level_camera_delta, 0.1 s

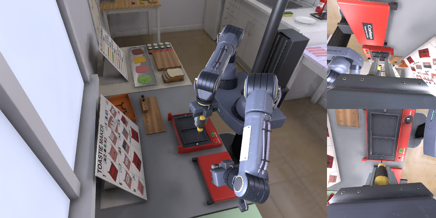R 161 669 620, 0 100 2, 93 0 36, 29. L 197 684 403, -14 71 69, -98 0 -20, 18. Base. Camera 1691, -1 69 73, 100 1 0

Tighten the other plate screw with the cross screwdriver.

R500500500500452500471 L500500500 B500500500
